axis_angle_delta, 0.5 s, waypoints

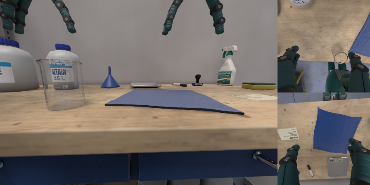R 465 -165 1098, 0 0 -100, 0 100 0, 126, tips 0 -75 146, 12 74 147, -12 74 147. L 473 245 1098, 0 0 -100, 0 -100 0, 126, tips 0 75 145, 12 -74 147, -12 -74 147. Camera 188 -3 966, 98 -4 -17, -4 -100 0

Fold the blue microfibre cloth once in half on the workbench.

right position: -1.0 0.1 -0.5; rotation: -0.03 0.01 -1.00 1.0; gripper: 10.6; thumb: 0.0 1.3 0.0; index: 0.0 -1.4 0.0; middle: 0.0 -1.4 0.0
left position: -0.5 -1.7 -0.2; rotation: 0.00 0.00 1.00 12.2; gripper: 10.6; thumb: 0.0 -1.4 0.0; index: 0.0 1.4 0.0; middle: 0.0 1.4 0.0
